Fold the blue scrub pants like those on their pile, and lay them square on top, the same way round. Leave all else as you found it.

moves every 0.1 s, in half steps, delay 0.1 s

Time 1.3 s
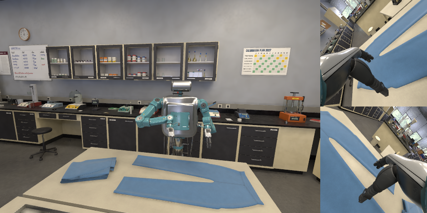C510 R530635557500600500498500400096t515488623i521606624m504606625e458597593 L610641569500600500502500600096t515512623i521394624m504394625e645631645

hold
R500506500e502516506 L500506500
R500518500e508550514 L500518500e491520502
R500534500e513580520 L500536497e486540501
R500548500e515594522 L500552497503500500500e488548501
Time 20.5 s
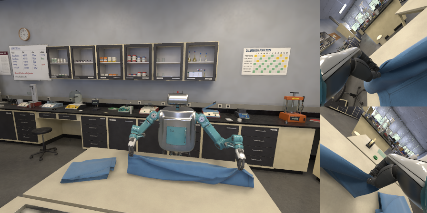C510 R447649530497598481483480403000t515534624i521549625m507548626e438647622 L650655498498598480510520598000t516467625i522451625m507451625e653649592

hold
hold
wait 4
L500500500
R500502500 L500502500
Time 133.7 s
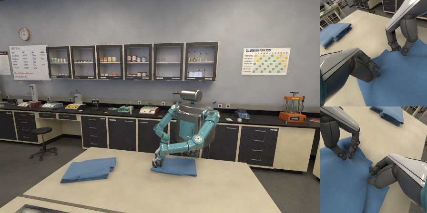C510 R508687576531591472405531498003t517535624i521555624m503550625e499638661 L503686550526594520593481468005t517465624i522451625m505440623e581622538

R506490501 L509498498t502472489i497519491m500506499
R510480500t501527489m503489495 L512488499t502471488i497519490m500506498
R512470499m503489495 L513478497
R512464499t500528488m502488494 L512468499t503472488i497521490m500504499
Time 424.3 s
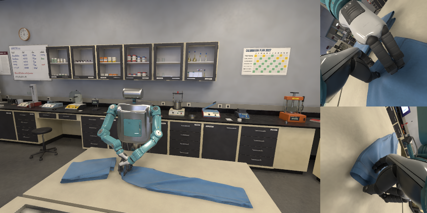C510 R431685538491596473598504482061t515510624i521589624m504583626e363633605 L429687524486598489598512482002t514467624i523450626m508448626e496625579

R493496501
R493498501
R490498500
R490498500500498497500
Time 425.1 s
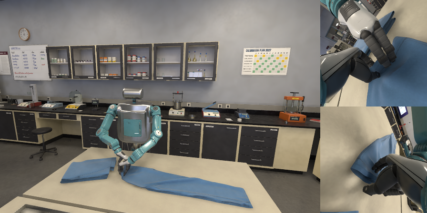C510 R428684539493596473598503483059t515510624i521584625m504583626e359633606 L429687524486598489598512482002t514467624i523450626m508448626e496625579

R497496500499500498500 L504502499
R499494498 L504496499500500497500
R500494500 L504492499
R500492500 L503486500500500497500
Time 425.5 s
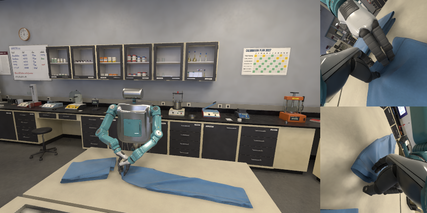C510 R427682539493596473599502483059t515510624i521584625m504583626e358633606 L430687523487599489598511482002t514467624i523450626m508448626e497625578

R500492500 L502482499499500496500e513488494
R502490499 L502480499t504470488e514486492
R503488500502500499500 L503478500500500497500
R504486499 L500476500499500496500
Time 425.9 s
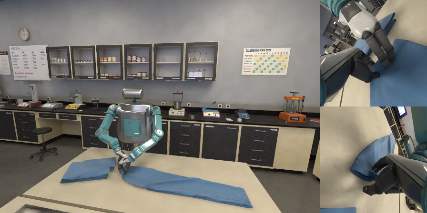C510 R427681539493596473598502483059t515510624i521584625m504583626e358632606 L430683523489599489598509482002t514467624i523451625m508448626e499623577

R504486499 L502478499499500496500
R504486499499500498500 L500478500500500497500
R504486499 L503476500500500497500
R504486499 L503476500499500496500
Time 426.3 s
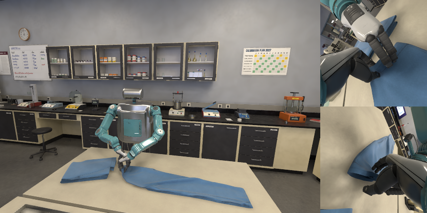C510 R428677539495596473599501483059t515510624i521584625m504583626e358631605 L431678523492599488598506483002t514467624i523451625m509448626e501621576

R504484499 L502478499499500496500
R504484499 L500480500499500496500
R506482498 L500480500
R509482498 L500480500500500497500
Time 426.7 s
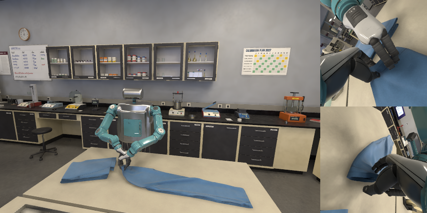C510 R429674538495596473599501483059t515510624i521584625m504583626e358630604 L431673523495599487598503483002t514467624i523451625m508448626e503619575

R509482498 L500482500500500497500
R509480498 L500484500500502497500
R509480498 L500486500500502497500
R507486499499500498500 L500490500
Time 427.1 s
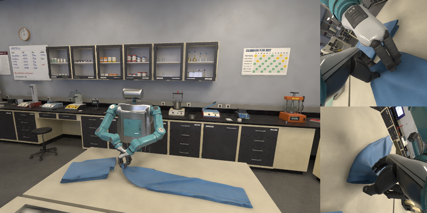C510 R431670538495596473599501483059t515510624i521584625m504583626e359629602 L431670523497599488598501482002t514467624i523451625m508448626e503617574

hold
hold
R500500500
R500502500t500502500i500498500m500499499 L500502500
R498504501t500507500i500496500m500498499 L500508500
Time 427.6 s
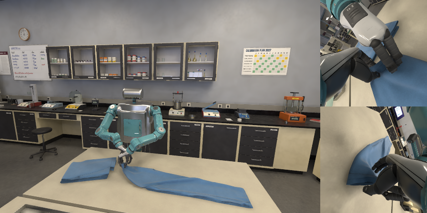C510 R432669538495596472598500483059t515510624i521584625m504583626e359629602 L431669523498599488598500482002t514467624i523451625m508448626e503617574

R496508501502500499500t500502501i500498501m500499500 L498512501
R493510501t500506500i500496500m500498500 L498516501
R491510502500500497500t500499500i501500500m500500501 L498518501
R491510502 L498520501
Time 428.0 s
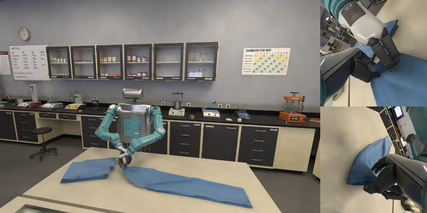C510 R431670538496596473598499483053t515513625i521581625m504582625e359629603 L431671523497599488598500482002t514467624i523451625m508448626e502617575

R490512503499500498500i500502500 L498522501
R491512502 L498522501
R491512502499500498500t500499500 L498522501
R491514502 L498522501
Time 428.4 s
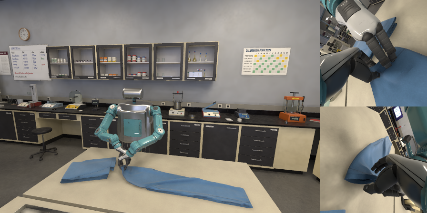C510 R429672539497596472598498483054t515513624i521581625m504582626e356631605 L431676524497599488598500482002t514467624i523451625m508448626e500620576

R490514503500500497500 L498522501
R491512502 L498520501
R493508501 L498518501
R494508502 L500516500
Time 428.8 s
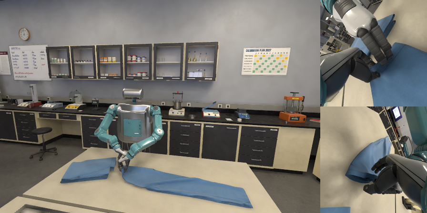C510 R427675539499596472598496483054t515512624i521581625m504582626e355632606 L430681524497599488598500482002t514467624i523451625m508448626e499621576

R496506501 L500510500
R498504501 L498504501
hold
hold
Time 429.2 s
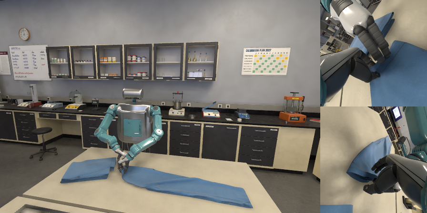C510 R426676539499596472598496483054t515512624i521581625m504582626e355632607 L430682524497599488598500482002t514467624i523451625m508448626e498622577

hold
R499506498499500496500
R499512498498500491500
R499518498499500488500
R499520498499500488500
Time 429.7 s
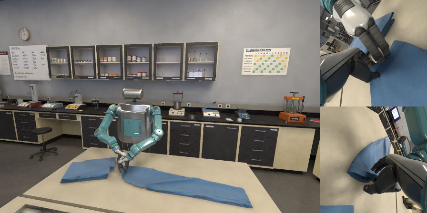C510 R426678539502596472598492483054t515512624i521582625m504582626e354634608 L430682524497599488598500482002t514467624i523451625m508448626e498622577

R496524498497500487500
R496524498497500487500
R496524498497500487500
R499522498497500487500
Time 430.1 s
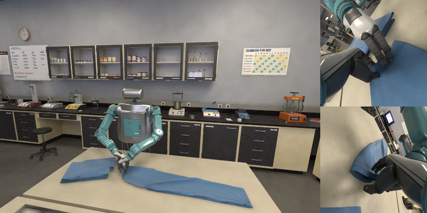C510 R426683539511595470597483483054t515512624i521582625m504582626e354637611 L430682524497599488598500482002t514467624i523451625m508448626e498622577

R499520498497502490500
R499516498498502491500
R499510498
hold
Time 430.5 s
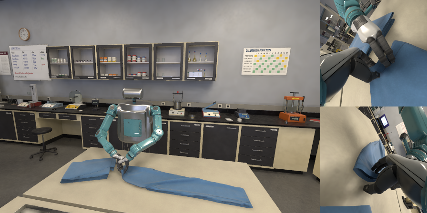C510 R426686538518593469595476483054t515512624i521582625m504582626e354639613 L430682524498599488598500482002t514467624i523451625m508448626e498622577

Rm500500499
hold
Rm500499499
Rt500501500i500499500m500499500
R503504500t500505500i500495500m500496500
R504504499
R507506499i500495500m500496500
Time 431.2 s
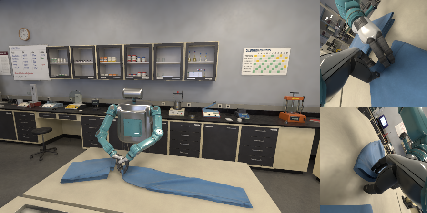C510 R426686538518593469595476483051t514514624i521579625m504580625e355639613 L430682524498599488598500482002t514467624i523451625m509448626e498622577

R507504499t501504500i500495500m500496500
R507506499t501504500m500496500
R507506499501500502500i500496500m500496500
R508506501t501504500i500496500m500496500
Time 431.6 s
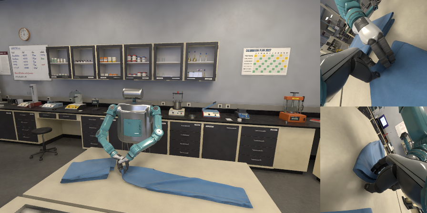C510 R427686538518593468595476483042t514518624i521574625m504576625e356639613 L430682524498599488598500482002t514467624i523451625m508448626e498622577

R508506501i500496500m500496500
R507504499t501504500i500496500m500496500
R506504501i500496500m500496500
R506504501500498503500t501504500i500496500m500496500
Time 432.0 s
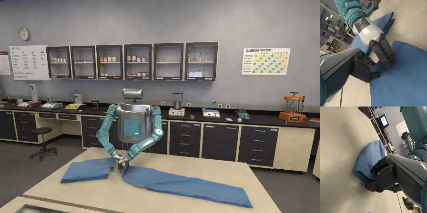C510 R429687538517593469596477482034t514522624i521569625m504571625e357638612 L430682524498599488598500482002t514467624i523451625m508448626e498622577

R507504499501498504500t501504500i500496500m500496500
R507502499501500504500i500496500m500496500
R506502498501500504500t501504500i500496500m500496500
R504502499501500504500i500496500m500496500
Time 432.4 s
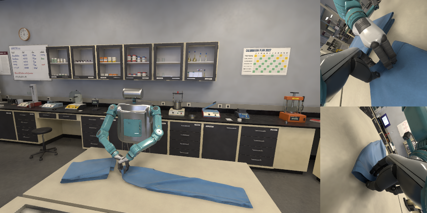C510 R430687537515594469596479483025t514526624i521564625m504566625e358638611 L430682524497599488598500482002t514467624i523451625m508448626e498622577

R506502501501500504500t501504500i500496500m500496500
R506500501501500504500t501504500i500495500m500496500
R504500499501500504500t501504500i500495500m500496500
R504502499501500504500t501505500i500495500m500496500
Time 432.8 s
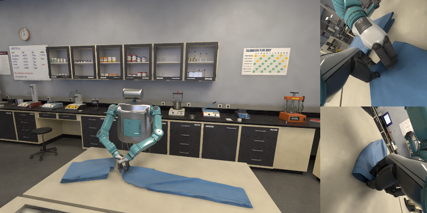C510 R431687537512594470597482483018t515529624i521560626m504562625e359637610 L430682524498599488598500482002t514467624i523451625m509448626e498622577

R504502499501500504500i500494500m500496500
Rt500505500i500494500m500495500
R500502500501500502500t500506500i500493499m500495500
R500502500t501506500i500492499m500495500
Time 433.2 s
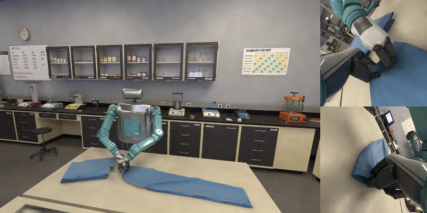C510 R431687537510595470597484483012t514531625i521556627m504558626e360637609 L430682524497599488598500482002t514467624i523451625m509448626e498622577

Rt501507500i500496499m500494500
Rt501508499m500494499
Rt501505499m500493499
Rt502503499m500493499
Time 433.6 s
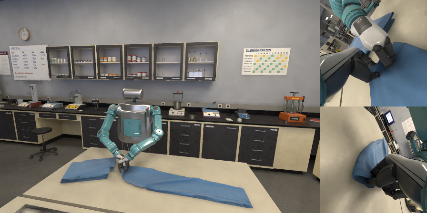C510 R431687537510595470597485483005t514534625i521553626m504555626e360637609 L430682524497599488598500482002t514467624i523451625m509448626e498622577

Rt502509498i500494498m500497498
Rt503520493i499487495m500494496
Rt503523492i499486494m500494495
Rt502509497i500499499m500503499
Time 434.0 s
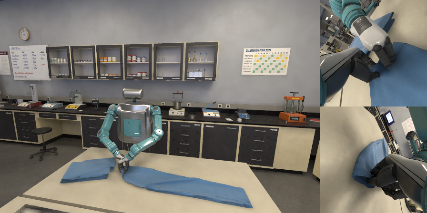C510 R432687537510595470597485483001t513536625i521552626m504553626e360637609 L430683524497599488598500482002t514467624i523451625m509448626e498622577

R496504501t502487500i500517501m500519500 L502498499
R493502501t502473500i500531500m501529501 L502496499
R493500501t502470500i499530499m501527500 L500494500
R494496502t500479499i499525497m501520499 L500494500
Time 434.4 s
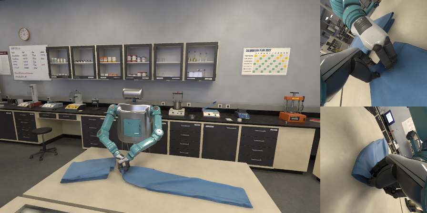C510 R431687537509595470597485483037t515522625i521572627m504574626e359637609 L430682524497599488598500482002t514467624i523451625m509448626e499621576

R494492502t500490499i500510498m500507499 L500494500
R493490501t500498500i500502500 L500492500
R494488499t500501500i501497501m500498500 L500492500
R494488499i500497501 L500490500
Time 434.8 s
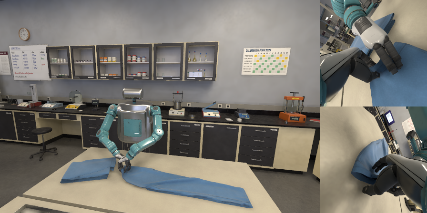C510 R429685538509595470597485483064t515507624i521587625m504586625e358637610 L430680524498599488598500482002t514467624i523451625m509448626e499621576

R494488502m500499500 L500488500
R494486502 L500486500
R494484502 L500486500
R496482501 L500484500
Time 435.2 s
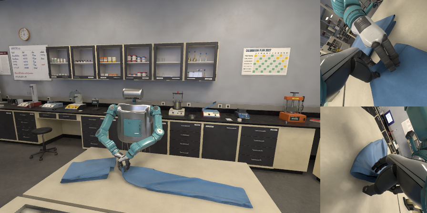C510 R428683538509595470597485483061t515509624i521584625m504585625e356636610 L430678524498599488598500482002t514467624i523451625m509448626e500620576

R496480501 L500482500
R496478501 L498482501
R497478502 L500482500
R497480502e488490494 L500482500
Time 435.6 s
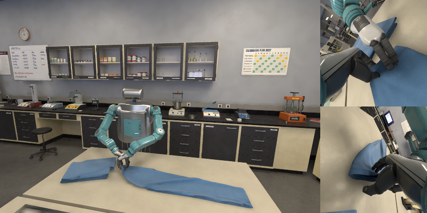C510 R427679538510595470597485483061t515509624i521584625m504585625e354635610 L430675524498599488598500482002t514467624i523451625m509448626e501619575

R496480501 L500482500
R497482500 L500484500
R498486501 L500488500
R498492501 L500492500
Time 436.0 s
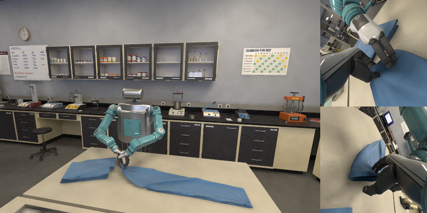C510 R427675538510595470597485483061t515509624i521584625m504585625e352634609 L430671524498599488598500482002t513467624i522451625m509448626e502618575

hold
hold
hold
L498500501
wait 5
R500506500498500494500
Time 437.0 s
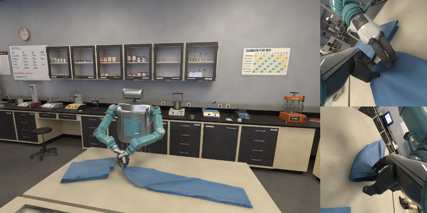C510 R426674539509595470597485483061t515509624i521584625m504585625e352633609 L430670524498599488598500482002t513467624i522451625m509448626e502618575

R500514500497500487500
R497520500498500481500
R499520498497500480500
R502520499495500478500
